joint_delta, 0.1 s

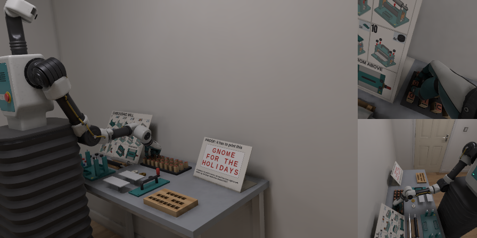R joints 22 -6 64 13 -47 8, 578 -104 41, 4 41 -91, 100 -9 0, 5, tips 15 32 125, 16 61 125, 6 43 74, -10 40 65, -21 39 59. Torso joints 461. Base. Camera -631 -1367 595, 75 63 -20, 63 -77 -8

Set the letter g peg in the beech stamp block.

R499499502499499501495t502517494i503485494m500500498r500500497l501500497 B500500500
